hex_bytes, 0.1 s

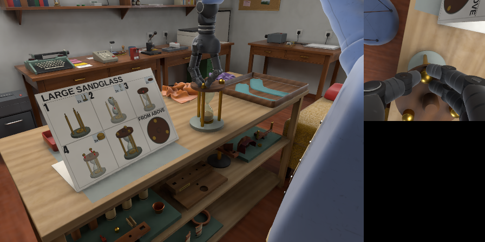R 86 276 914, 0 100 -1, -81 0 59, 10, tips 0 -17 176, 15 12 175, -15 18 177. Base. Camera 493, 0 44 90, 100 1 0

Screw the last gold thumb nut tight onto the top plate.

800800800800800800E4E8007EC8008008178028008117FF800800800
